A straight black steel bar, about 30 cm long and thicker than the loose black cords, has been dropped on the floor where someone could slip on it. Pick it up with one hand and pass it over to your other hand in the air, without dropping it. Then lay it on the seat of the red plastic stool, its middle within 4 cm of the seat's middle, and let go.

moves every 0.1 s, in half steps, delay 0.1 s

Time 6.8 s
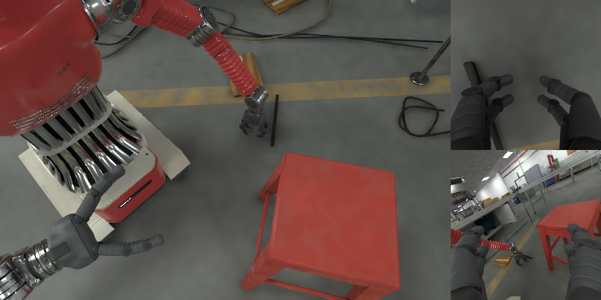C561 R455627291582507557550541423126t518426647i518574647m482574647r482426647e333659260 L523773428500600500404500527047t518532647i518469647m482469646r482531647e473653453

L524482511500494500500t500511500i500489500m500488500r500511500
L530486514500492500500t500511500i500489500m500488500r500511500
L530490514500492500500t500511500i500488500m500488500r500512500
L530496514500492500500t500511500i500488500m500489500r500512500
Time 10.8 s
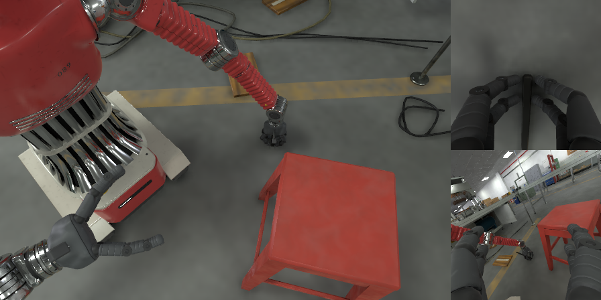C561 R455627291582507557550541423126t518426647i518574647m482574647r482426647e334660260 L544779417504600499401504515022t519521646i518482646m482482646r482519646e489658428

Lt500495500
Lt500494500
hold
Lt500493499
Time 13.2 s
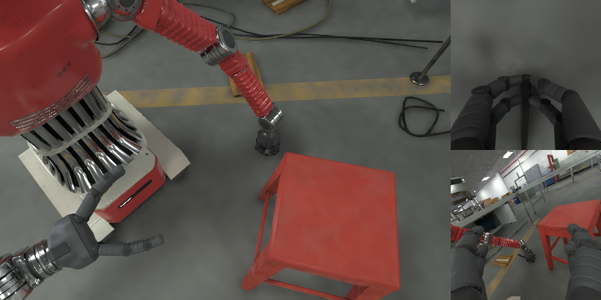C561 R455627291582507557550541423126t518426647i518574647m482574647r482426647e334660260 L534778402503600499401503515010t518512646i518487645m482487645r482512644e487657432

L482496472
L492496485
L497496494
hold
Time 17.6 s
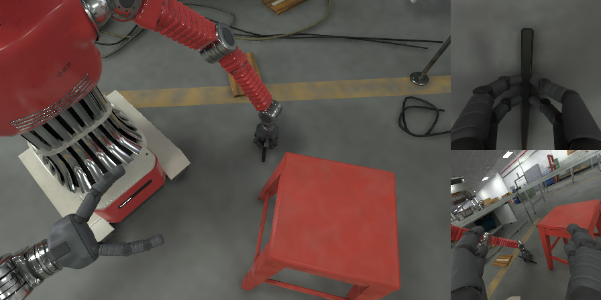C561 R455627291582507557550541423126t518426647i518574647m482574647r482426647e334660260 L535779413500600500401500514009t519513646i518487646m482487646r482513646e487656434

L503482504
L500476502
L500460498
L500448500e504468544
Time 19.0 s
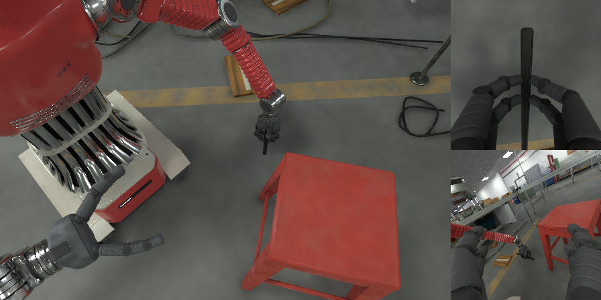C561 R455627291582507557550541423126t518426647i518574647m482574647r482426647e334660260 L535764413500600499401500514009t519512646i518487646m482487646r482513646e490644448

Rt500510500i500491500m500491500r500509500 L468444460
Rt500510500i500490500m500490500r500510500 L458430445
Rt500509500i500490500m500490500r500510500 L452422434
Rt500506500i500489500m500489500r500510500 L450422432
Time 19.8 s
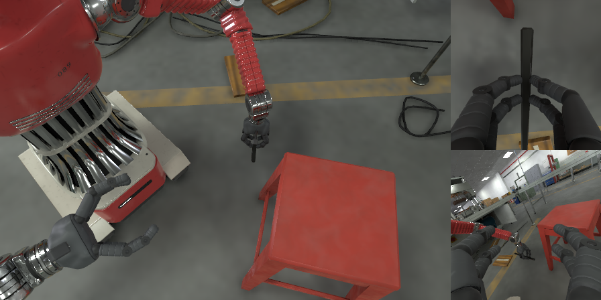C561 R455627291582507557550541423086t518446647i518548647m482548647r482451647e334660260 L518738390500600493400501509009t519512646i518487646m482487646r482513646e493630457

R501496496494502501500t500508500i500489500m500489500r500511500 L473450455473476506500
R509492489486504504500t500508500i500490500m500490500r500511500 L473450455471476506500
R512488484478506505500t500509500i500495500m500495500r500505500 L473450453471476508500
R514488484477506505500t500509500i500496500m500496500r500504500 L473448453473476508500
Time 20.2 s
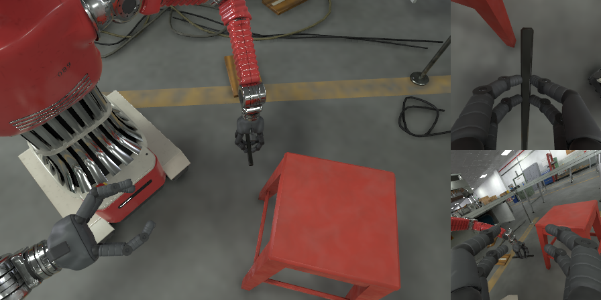C561 R456627290583512555547537420064t518456647i518536647m482536647r482464647e336657256 L512727380499596473400497493009t519513646i518487646m482487646r482513646e494622461

R516488482477506507500t500509500 L473448451473476510500
R516486482477506507500t500505500 L473448449473476510500
R514484482475506508500t500501499i500497499m500497499r500503499 L474446447473476512500e491496509
R514482482475506508500t500502500i500499500m500499500r500501500 L474444445476476514500e487504510
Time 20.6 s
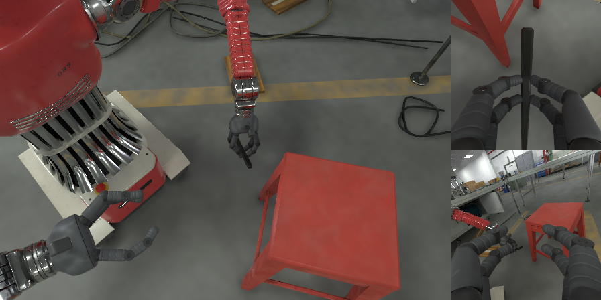C561 R460625286584525548542524413052t518465647i518534647m482534647r482466647e341651250 L507717368500588453404487476009t519513646i518487646m482487646r482513646e493619463

R514482484475506508500 L472444441476476516500e487512506
R514482486477506507500i500501500m500501500 L471442437478474515500
R514482488475506508500 L470436432482474519500
R512480488475506508500 L469432426489474524500
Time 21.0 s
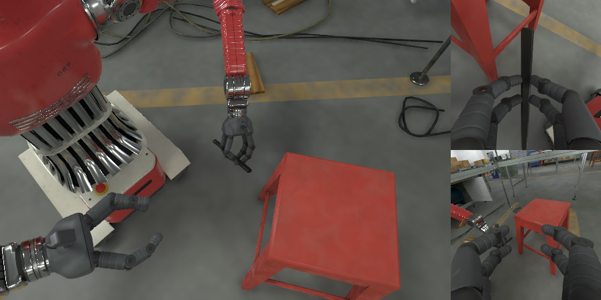C561 R463622282584538539538510408050t518467647i518533647m482533647r482467647e348645244 L501705355501579439412471462009t519513646i518487646m482487646r482513646e489624464

R510480488477506507500 L471430421495472525500
R511478490477504507500 L470430419498472527500
R509480493475504508500 L472428419498472527500
R509478493475504508500 L472426417498472529500
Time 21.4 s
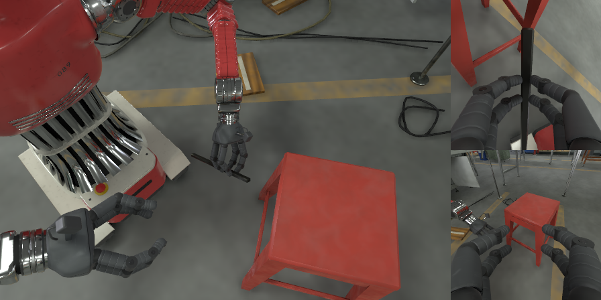C561 R466619279583548528534496406050t518467647i518533647m482533647r482467647e356639240 L495692338499576436428455448009t519513646i518487646m482487646r482513646e485641456

R507480495475504508500 L472428417498472529500
R507480495475504508500 L474428417498474529500
R504480497475504508500 L476428415498474529500
R502480498475504510500 L478428416500474530500
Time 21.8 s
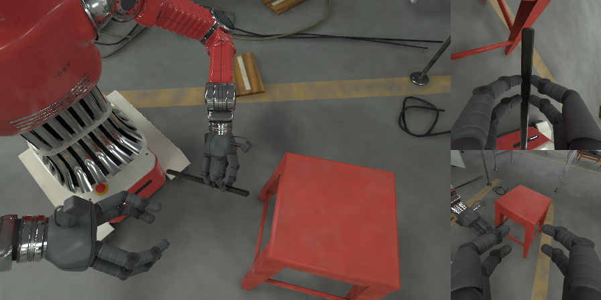C561 R467616277581557516532480407050t518467647i518533647m482533647r482467647e364631237 L490677320497575434450442436009t519513646i518487646m482487646r482513646e486656435

R502482498475504510500 L480432418504476532500
R502484500477504507500 L485436425506478531500
R500486500477504507500 L486438427506480531500
R498484500475504510500 L490438427505480534500
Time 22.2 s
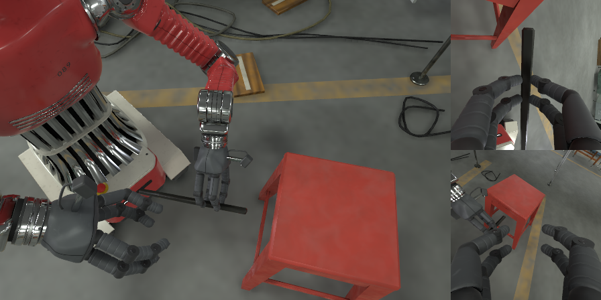C561 R468613276577563503531466411050t518467647i518533647m482533647r482467647e371624235 L486664303491576435475436428009t519513646i518487646m482487646r482512646e490661409

R498486500475504510500 L492440426505480534500
R498488500475504510500 L496438426505480534500
R496492501477504509500 L498438428503482534500
R496496503477502509500 L502440431501482534500e493486410
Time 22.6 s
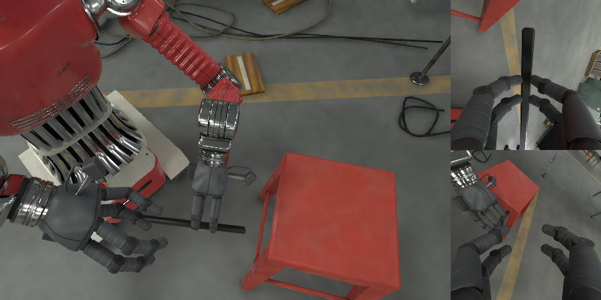C561 R468611276573568489531453418050t518467647i518533647m482533647r482467647e378617235 L484653288482575437501436423009t519513646i518487646m482487646r482512646e491658387

R494502503477502509500 L509440432499482536500
R490506503477504509500 L517444437499482535500
R488504504481504509500 L531446445498484531500
L539456460499490520500
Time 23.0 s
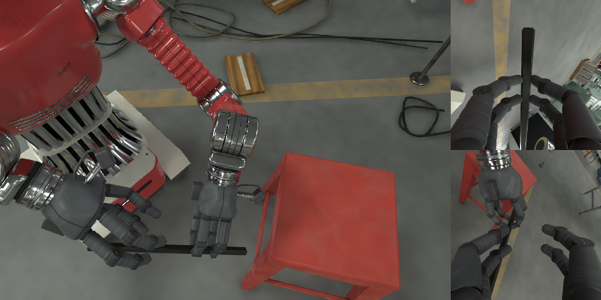C561 R466613276568569476533442425050t518467647i518533647m482533647r482467647e382613235 L486641273473570434526439425009t519513646i518487646m482487646r482512646e491653371

R498498502 L537468477498494512500
hold
L504492499
hold
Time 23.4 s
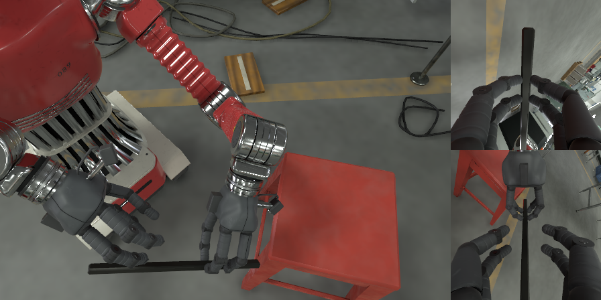C561 R466613276567570474533441427050t518467647i518533647m482533647r482467647e383612235 L492637269470567433534441426009t519513646i518487646m482487646r482512646e492650368

hold
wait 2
R498494502 L499496504
hold
R498494502
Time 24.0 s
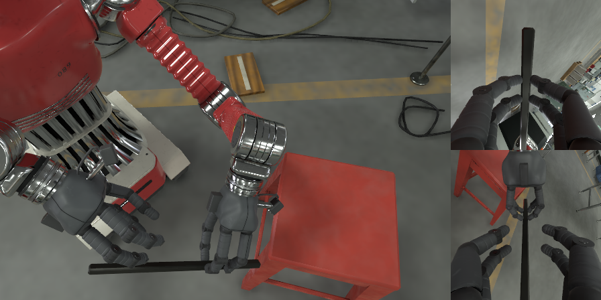C561 R466613276567570474533441426050t518467647i518533647m482533647r482467647e383612235 L492637269470567432533441426009t519513646i518487646m482487646r482512646e492651368

R498496502
hold
R502500500t500503500i500498500m500498500r500502500
R517520492500498498500t500506500i500495500m500495500r500506500
R534542483501498496500e482526501
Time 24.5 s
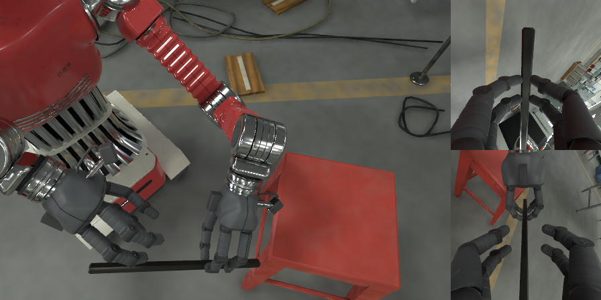C561 R466613276567570474533441427047t518469647i518532647m482532647r482468647e382614235 L492637269470567432533441426009t519513646i518487646m482487646r482512646e492651369

R544554480t500504500i500495500m500495500r500505500
R542552482499498496500t500504499i500495499m500495499r500505499
R534542485499498496500t500507498i500490498m500490498r500510497
R525530488t500499500i500499500m500499500r500500499
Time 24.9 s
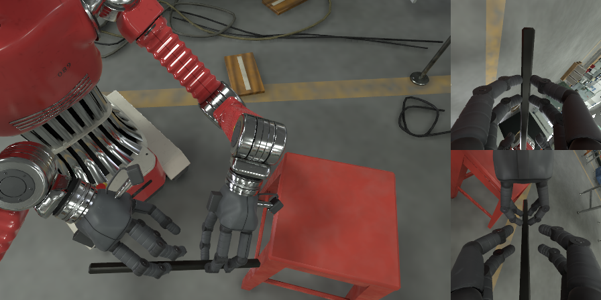C561 R475625272569569476533441427035t518475646i518526646m482526646r482475646e380620236 L492637269470567432533441426009t519513646i518487646m482487646r482512646e492651368

R519516493t500497501r500497501
R512508496500500498500
R506504497t500499500
hold
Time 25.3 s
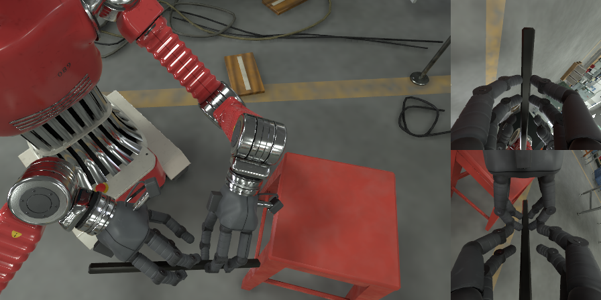C561 R479629270569568476533440427035t518474647i518526646m482526646r482474647e380622237 L492637269470567432533441426009t519513646i518487646m482487646r482512646e492651368

R498496502
hold
hold
hold
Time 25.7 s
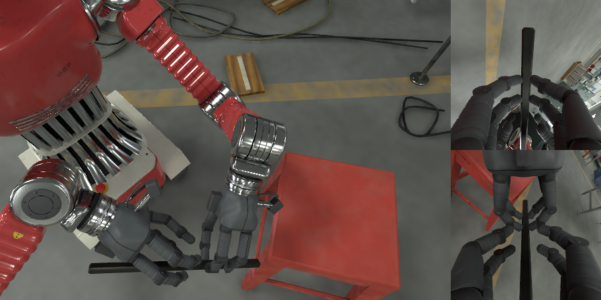C561 R479629270569568476532440427036t518474647i518526646m482526646r482474647e380622237 L492637269470567432533441426009t519513646i518487646m482487646r482512646e492651368

R500498500t500503500i500497500m500497500r500504500
R502500498t500505500i500495500m500495500r500506500
Rt500505500
Rt500505500i500495500m500495500r500506500
Rt500505500i500495500m500495500r500506500
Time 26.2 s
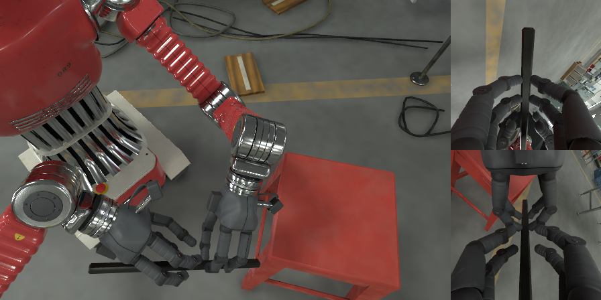C561 R479629269569568476532440427025t518480647i518521646m482521646r482480647e380622237 L492637269470567432533441426009t519513646i518487646m482487646r482512646e492651368

Rt500505500i500495500m500495500r500506500
Rt500505500i500495500m500495500r500506500
Rt500505500i500495500m500495500r500501499
Rt500505500i500495500m500495500r500500499
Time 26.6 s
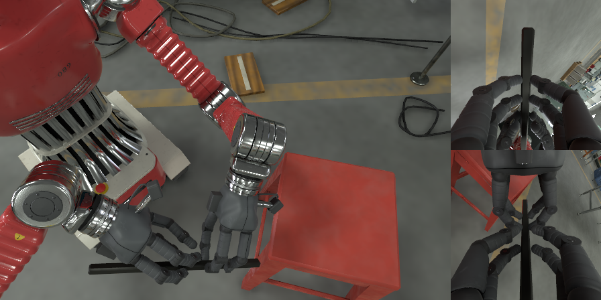C561 R479629270569568476532440427013t518486647i518515646m482515647r482485647e380622237 L492637269470567432534441426009t519513646i518487646m482487646r482513646e492651368

Rt500505500i500495500m500495500
Rt500505500i500495500m500501500
Rt500505500i500495500m500501500
Rt500505500i500495500r500501500
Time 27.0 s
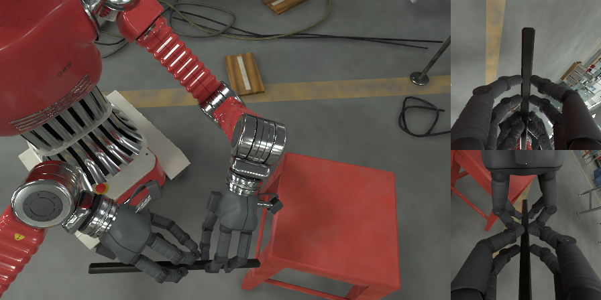C561 R479629269569568476532440427001t518493647i518509647m482514647r482483647e380622237 L492637269470567432533441426009t519513646i518487646m482487646r482512646e492651368

Ri500495500
Rt500503498i500494497m500493497r500507498
Rt500510494i500484491m500482492r500518493
Rt500518489i500474483m500471485r500528485
Rt500521487i500470480m500468481r500532482
Ri500471481 Lt500486494i500521490m500523489r500480490
Rm500469482 L500496502500500500500t500497499i500505498m500506498r500495498
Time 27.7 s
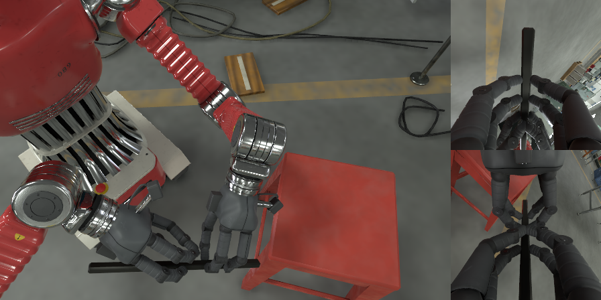C561 R479629269569568476532440427000t518496645i518505645m482511646r482486646e380622237 L492637269470567432533441426010t519513646i518487646m482487646r482513646e492651368

L500494502t500501500i500499500m500499500r500501500
L501494504
L501494506
L503492510502500500500t500500499i500500499m500501500r500501500
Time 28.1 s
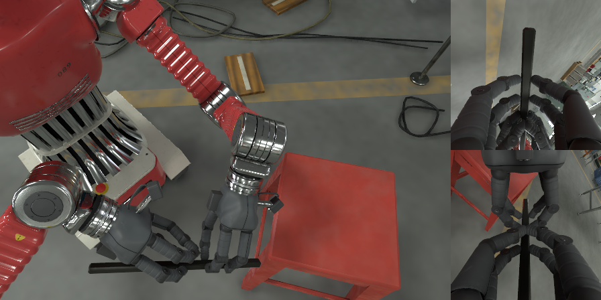C561 R479630269569568476532440427000t518496645i518505645m482511646r482485646e380622237 L492636270470567432533441426014t519515646i518485646m482484647r482514646e493651369

L508486515502500498500t500503500i500497500m500498500r500503500
L518474530501498494500t500509500i500492500m500492499r500509500e511492509
R506494501502500498500 L527466549505496489500t500512500i500489500m500489499r500511500
R532494499507502495500 L536458572506496485500t500512501i500488501m500488500r500513501e547472548
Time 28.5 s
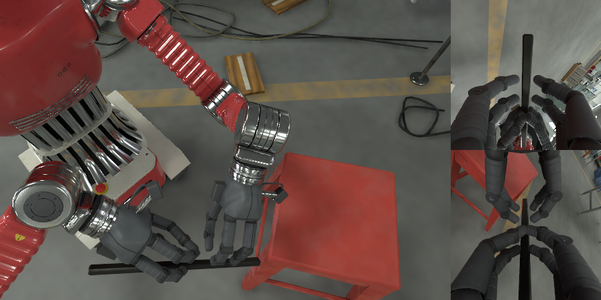C561 R480630269570567476532441426000t518496645i518505645m482511646r482485646e380623237 L496632276474570433532441426029t519523646i518478646m482478646r482522646e495649371

R561498501513502492500 L543456587506496483500r500509500e572454583
R584500508519504489500 L544458597508494483500m500495500r500505500e573446599
R591504513523504489500 L540462597508494485500i500498500e561446600
R596508521522504487500 L541464601508496485500e547448602
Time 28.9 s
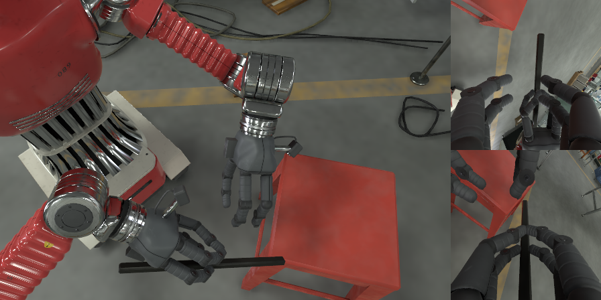C561 R496631271573566483527449418000t518496645i518505645m482511646r482485646e389625242 L505624295486576436528441424044t519530647i518470647m482470646r482530646e509638390

R592510525522504487500 L540472599508496485500e537448606
R591512532522504487500 L539472602506496483500
R590514534523504489500e553516547 L539476602506496483500
R590516538523504489500e553512549 L539478602508496483500
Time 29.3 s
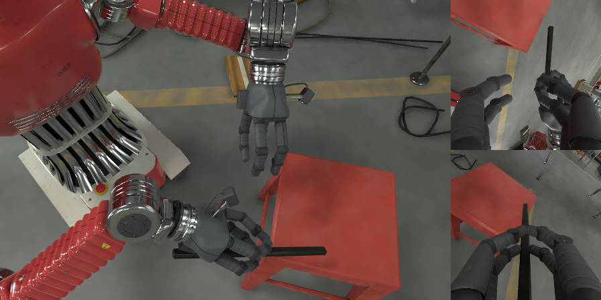C561 R518636277579561492520463409000t518496645i518505645m482511646r482485646e400629252 L516619319499580440523441422045t519531647i518470647m482470646r482530646e515629411

R591516542525504488500e552512555 L541478603508494483500e500450611
R585518545525502488500e551512557 L539482602508494483500e489440623
R585518547523502489500e549510562 L538482600506496483500
R583518547523504489500e549506564 L534488582506496487500
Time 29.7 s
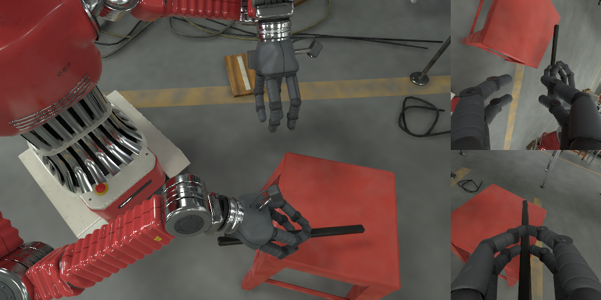C561 R535640285582557500516476404000t518496645i518505645m482511646r482485646e411631264 L523616338511582443519442421045t519531647i518470647m482470646r482530646e512619435

R584522551525504488500e550500568 L527492561505496491500
R582518551525502488500 L513492533
R578518550523502491500 L502496512502500498500
R569518547521502491500
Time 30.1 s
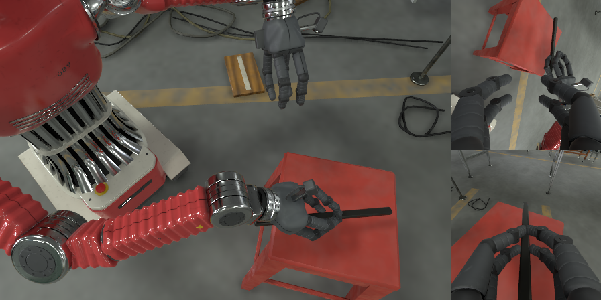C561 R552646296586551508513493401000t518496645i518505645m482511646r482485646e422630279 L527616346515582445518443420045t519531647i518470647m482470646r482530646e509615444

R552510537517502492500
R527500520
hold
hold
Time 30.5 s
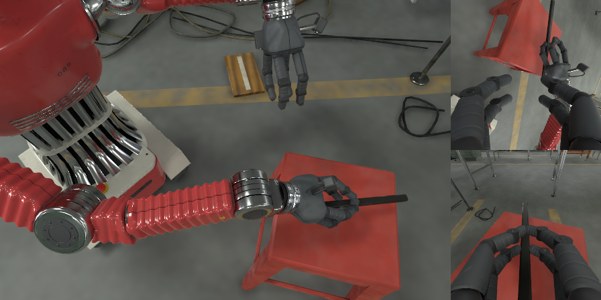C561 R559648300587547511512500401000t518496645i518505645m482511646r482486646e426627287 L527616346515582446518444419045t519531647i518470647m482470646r482530646e509615444

hold
hold
hold
hold
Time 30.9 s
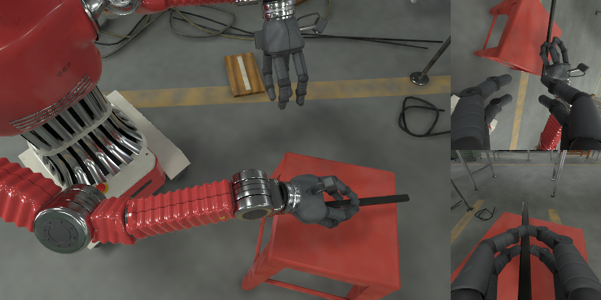C561 R559648300588547511512500401000t518496645i518505645m482511646r482486646e426627287 L527616346515582445518444419045t519531647i518470647m482470646r482530646e509615444

R500512502
R502530502
R502540502
R502536502
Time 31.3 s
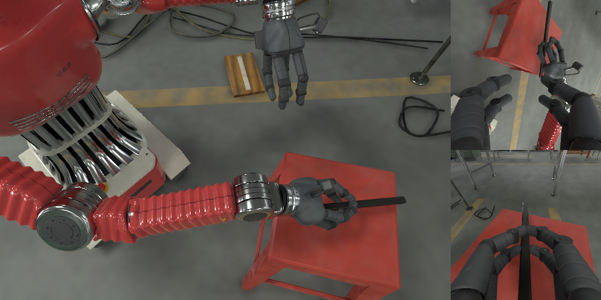C561 R560654300588547511512500401000t518496645i518505645m482511646r482486646e426629289 L527616346515583446518444419045t519531647i518470647m482470646r482530646e509615444

R500530500
R498524500
R498514500
R498508500
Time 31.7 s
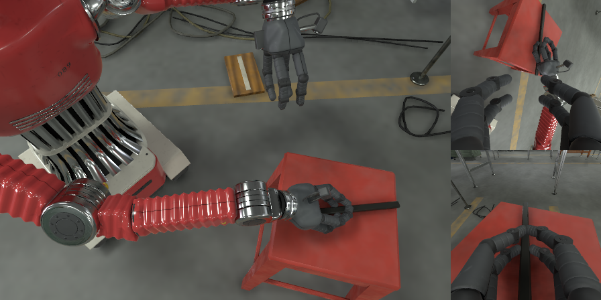C561 R560660300588547511512500401000t518496645i518505645m482511646r482486646e426630291 L527616346515582445518444419045t519531647i518470647m482470646r482530646e509615444

hold
hold
R498494502i500472482r500531483
R498492502t500509494i500483490m500481490r500521490
Rt500488500i500508499m500503499r500499498
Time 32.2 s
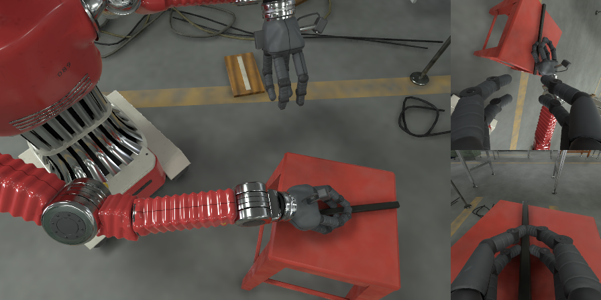C561 R560661301588547511512500401000t518495645i518505645m482511646r482485646e426630291 L527616346515582445518444419045t519531647i518470647m482470646r482530646e509615444

R500490500t500475501i500525501m500520501r500484500
R498486500t500478502i500528503m500522501r500481501
R496484499t500483501i500521502m500519501r500482501
R488472498m500508500r500492500e490504475
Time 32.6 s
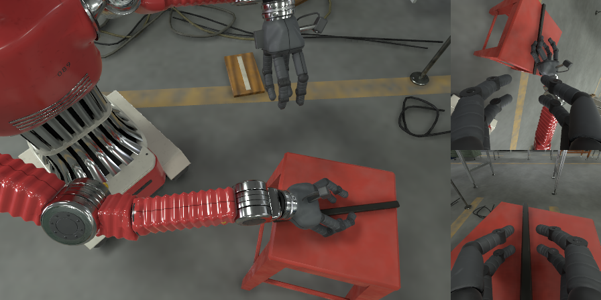C561 R560659301588547511512500401043t518471647i518530647m482531647r482469646e426630290 L527616346515582445518444419045t519531647i518470647m482470646r482530646e509615444

R475454497m500502500r500498500
R457442494
R440436492
R428438492
